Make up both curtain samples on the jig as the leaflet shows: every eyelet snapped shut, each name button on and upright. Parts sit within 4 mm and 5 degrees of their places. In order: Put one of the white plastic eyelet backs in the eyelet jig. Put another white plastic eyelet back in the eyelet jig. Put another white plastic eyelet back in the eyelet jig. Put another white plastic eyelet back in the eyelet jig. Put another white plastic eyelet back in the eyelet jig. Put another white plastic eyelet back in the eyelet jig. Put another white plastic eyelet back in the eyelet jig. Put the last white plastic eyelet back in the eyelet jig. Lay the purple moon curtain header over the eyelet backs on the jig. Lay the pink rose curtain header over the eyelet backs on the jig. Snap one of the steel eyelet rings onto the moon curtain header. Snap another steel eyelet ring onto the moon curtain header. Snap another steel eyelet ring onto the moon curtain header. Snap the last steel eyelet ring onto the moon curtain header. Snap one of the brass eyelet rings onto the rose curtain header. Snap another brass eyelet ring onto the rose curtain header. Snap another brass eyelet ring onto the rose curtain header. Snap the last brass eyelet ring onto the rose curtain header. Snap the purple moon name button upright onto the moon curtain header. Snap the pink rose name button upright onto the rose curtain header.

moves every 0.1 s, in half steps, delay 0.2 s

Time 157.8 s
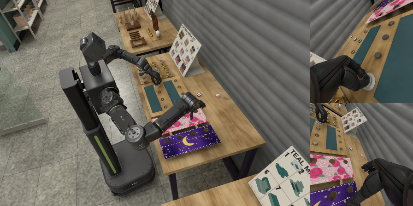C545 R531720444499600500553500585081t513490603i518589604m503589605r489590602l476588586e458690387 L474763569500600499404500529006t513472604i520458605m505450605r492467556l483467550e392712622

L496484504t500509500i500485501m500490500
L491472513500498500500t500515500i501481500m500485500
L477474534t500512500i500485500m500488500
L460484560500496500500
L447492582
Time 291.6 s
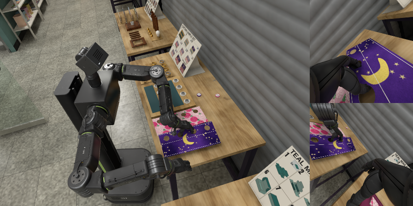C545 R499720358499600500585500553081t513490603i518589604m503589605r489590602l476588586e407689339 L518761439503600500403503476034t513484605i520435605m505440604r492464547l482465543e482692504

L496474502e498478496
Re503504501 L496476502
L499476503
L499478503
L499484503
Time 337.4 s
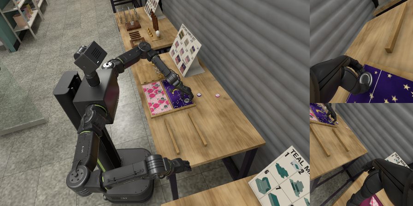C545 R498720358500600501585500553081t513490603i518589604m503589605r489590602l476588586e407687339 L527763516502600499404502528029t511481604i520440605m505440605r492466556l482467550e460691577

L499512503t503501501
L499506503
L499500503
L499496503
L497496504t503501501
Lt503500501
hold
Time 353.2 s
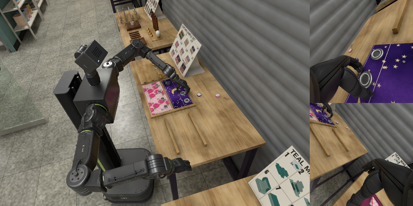C545 R499720359499600500585500553081t513490603i518589604m503589605r489590602l476588586e407686339 L522764537502600499404502529055t513496605i520429605m505428606r492466553l482466548e445690588

hold
Lr500500501
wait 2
Lt500495500i500506501m500506500
Lt500489500i500512501m500511500
Lt500489500i500511500m500511500
Lt500495499i499502499m500503499l501500500
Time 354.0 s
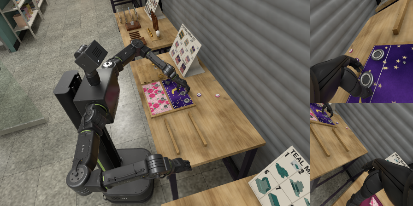C545 R499720359499600500585500553081t513490603i518589604m503589605r489590602l476588586e407686339 L522763537502600499404502529048t513491605i520431606m505431606r492466555l482467550e445690588

Lt501483496i499508498m500509497r500500498l501499498
Lt500498500i500501500m500502500r499500500l501500500
Lt500491498i500506499m500506499r499500500l500500499
Lt499505501i500498500m500498501r500500501l500500501
Li500498501
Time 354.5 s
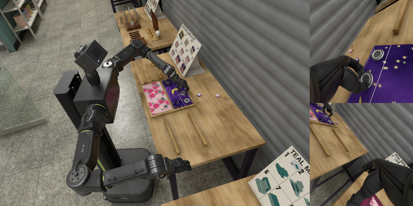C545 R499720359499600500585500553081t513490603i518589604m503589605r489590602l476588586e407686339 L522763537502600499404502529021t513476603i519442605m505442604r492466554l482467549e445690588

L498500501
L498502501t500503501
L498506501
L498508501
L500508500
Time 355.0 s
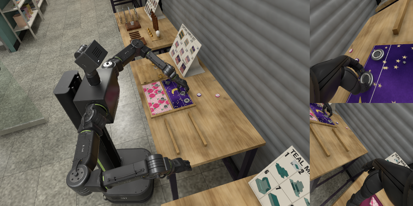C545 R499720359499600500585500553081t513490603i518589604m503589605r489590602l476588586e407686339 L522763537502600499404502529028t512481604i520440606m505441605r492466555l482467550e445690588

L498512501
L498516501
L498518501t501499500i501499500
hold
Lt501498500i501498500
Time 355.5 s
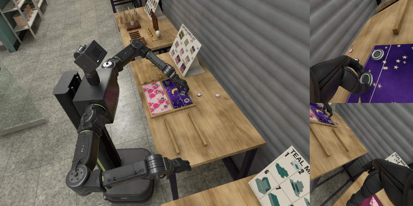C545 R498720359500600500585500553081t513490603i518589604m503589605r489590602l476588586e407686339 L522763537503600499404503529029t512482605i519441605m505441605r492466555l482467550e445690588

L496518502m500499501
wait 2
L496514502t502497500i501498501m500499501
L496510502
L496504502i501497501m500499501
L496498502m500499501
L496496502
Li501498500m500499501
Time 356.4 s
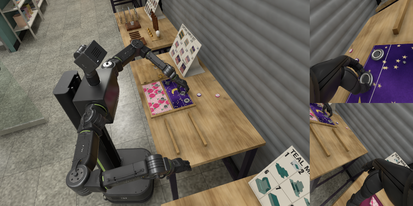C545 R499720359500600500585500553081t513490603i518589604m503589605r489590602l476588586e407686339 L522763537502600499404503529029t512482604i520441605m505440605r492466555l482467550e445690588

Lt501498500i501500500
Li500502500
L498498501t499500500i499502500
Lt499502500m500501500
L498496501t499503500i499499500m500499499
L496486506t500508500i500493500m500494499
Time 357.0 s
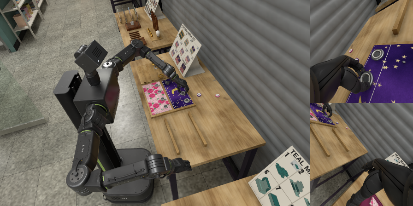C545 R499720359499600500585500553081t513490603i518589604m503589605r489590602l476588586e407686339 L522763537502600499404502529028t513480605i520440606m505439606r492466555l482467550e445690588

L491474518t500513500i500487500m500488500
L477476543500496500500m500490500
L463484570500494500500
L449494596500492500500
L442498613500490500500
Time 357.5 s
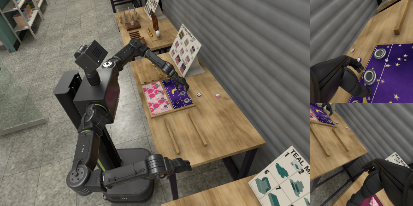C545 R499720359499600500585500553081t513490603i518589604m503589605r489590602l476588586e407686339 L520760541502600499404502528052t513493605i520428606m505428606r492466555l482467550e442689590

L438500618500490500500
L437500620500488500500
L437500620500488500500
L438498622500488500500
L437498625500490500500
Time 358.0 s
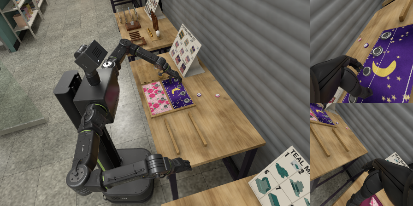C545 R499720359499600500585500553081t513490603i518589604m503589605r489590602l476588586e407686339 L509759564502600499402502521054t513494605i520427606m505428605r492466555l482467550e423690596

L437500625500490500500e414510502
L435500626500488500500
L436500623500488500500
L435498621501488502500e437512493
L434498619501490502500
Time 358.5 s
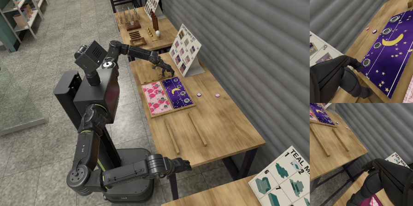C545 R499720359499600500585500553081t513490603i518589604m503589605r489590602l476588586e407686339 L496759589503600499401503513054t513494605i520427606m505428605r492466555l482467550e404691598

L432500620500490500500
L430500621500490500500
L431500623500488500500e467518492
L436500619502488499500
L444502608502490499500
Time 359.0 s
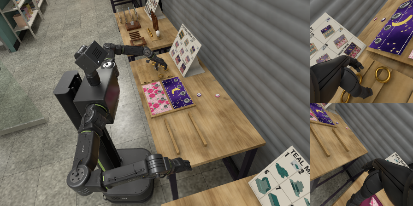C545 R499720359499600500585500553081t513490603i518589604m503589605r489590602l476588586e407686339 L483759614502600499400502506054t513494605i520427606m505428605r492466555l482467550e392694597

L451508591501492502500
L466518562501494502500
L480530532
L490532512
L495528503
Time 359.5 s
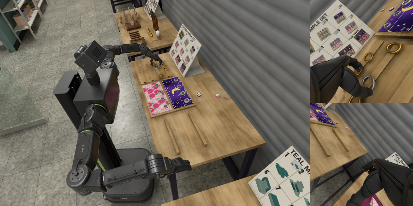C545 R499720359499600500585500553081t513490603i518589604m503589605r489590602l476588586e407686339 L473762633502600499400502500054t513494605i520427606m505428605r492466555l482467550e390697596

L498522501
L499518498
L499514498
L499512498
hold
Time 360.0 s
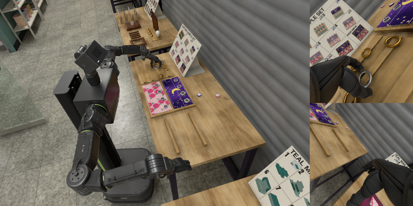C545 R499720359499600500585500553081t513490603i518589604m503589605r489590602l476588586e407686339 L473767633502600499400502499054t513494605i520427606m505428605r492466555l482467550e392698596

hold
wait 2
Lt500494500i500504500m500505500
hold
Li500504500m500505500
Lt500499500i500500499m500501500
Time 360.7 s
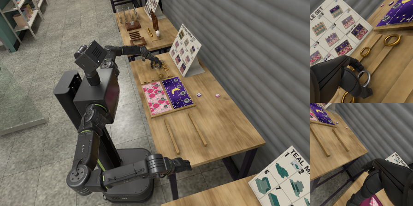C545 R499720359499600500585500553081t513490603i518589604m503589605r489590602l476588586e407686339 L473768633502600499400502499052t513493605i520428606m505429605r492466555l482467550e392698596

Lt500497500i500501500m500502500r500500499l500500499
Lr500500498
Ll500500498
Li500502500
Lt500497500m500503500r500500499
hold
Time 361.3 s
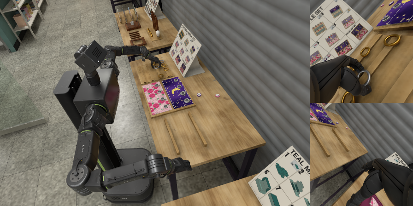C545 R499720359499600500585500553081t513490603i518589604m503589605r489590602l476588586e407686339 L473768633502600499400502499043t513488605i520432606m505433606r492466554l482467548e392698596

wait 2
L497496499
L497492499
L499488498
L499484498
L499472498
L502464495
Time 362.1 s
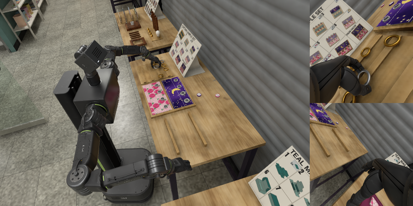C545 R499720359499600500585500553081t513490603i518589604m503589605r489590602l476588586e407686339 L473767633502600499400502499042t513488605i520433605m505433606r492466553l482467548e392698596

L515464472500504500500
L530474447500506500500
L545484420500510500500
L552492403499510498500
L558494396499512498500e520490504
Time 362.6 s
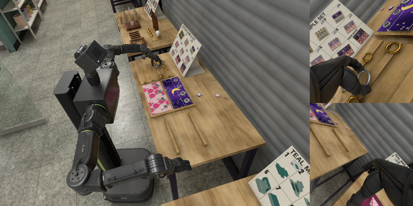C545 R499720359499600500585500553081t513490603i518589604m503589605r489590602l476588586e407686339 L475761630502600499400502501042t513488605i520433605m505433606r492466553l482467548e391696596

L559496393499512498500
L561494394500514500500
L561496394500514500500
L561496392500514500500
L561498389499512498500
